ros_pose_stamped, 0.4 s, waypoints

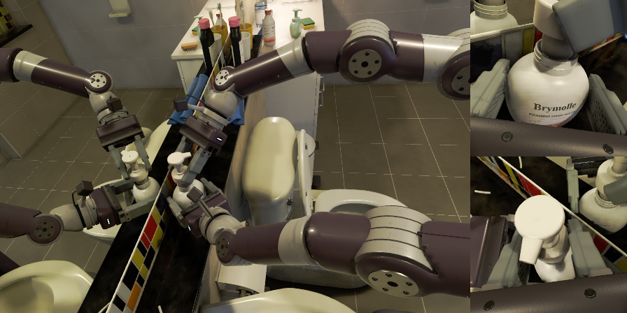R 744 -109 133, 48 64 -60, 80 -60 -1, 43. L 744 -105 59, 68 -70 -23, -72 -70 0, 82. Camera 484 321 616, 21 -69 -69, -98 -17 -13
right_pose: {position: {x: 0.7442, y: -0.1094, z: 0.1332}, orientation: {x: -0.801, y: -0.397, z: -0.400, w: 0.203}}
right_gripper: {position: 0.0429}
left_pose: {position: {x: 0.7438, y: -0.1052, z: 0.0587}, orientation: {x: 0.722, y: -0.305, z: 0.573, w: 0.239}}
left_gripper: {position: 0.0822}

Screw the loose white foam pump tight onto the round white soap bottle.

right_pose: {position: {x: 0.7451, y: -0.1100, z: 0.1301}, orientation: {x: -0.801, y: -0.397, z: -0.401, w: 0.201}}
right_gripper: {position: 0.0360}
left_pose: {position: {x: 0.7432, y: -0.1051, z: 0.0555}, orientation: {x: 0.725, y: -0.307, z: 0.569, w: 0.238}}
left_gripper: {position: 0.0533}
